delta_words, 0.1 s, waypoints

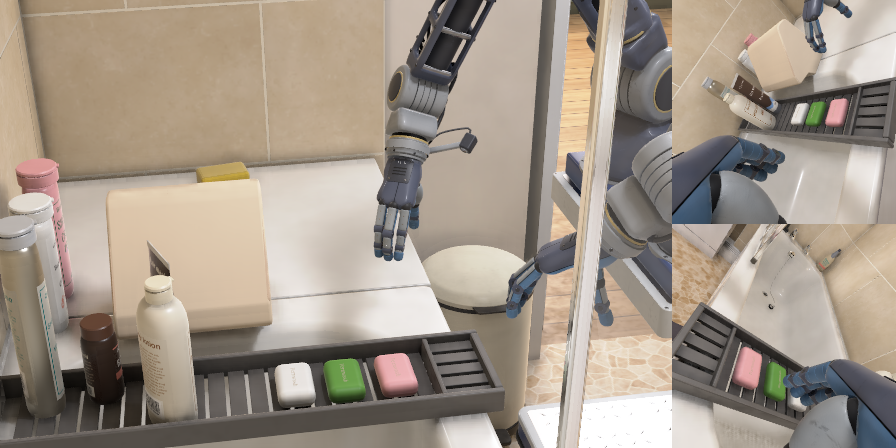R 86 704 1320, 0 100 0, -33 0 -94, 81, tips 13 -11 103, 18 89 104, 3 89 105, -11 90 103. L 244 621 984, 0 100 0, 93 0 -37, 81, tips 13 10 103, 18 -89 104, 3 -89 105, -11 -90 102. Camera 869, -1 46 89, 100 2 0

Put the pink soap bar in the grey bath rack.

R right 4 up 8 away 23 cw 6t500501500i500501499m500499500r500499500 L up 1 ccw 1
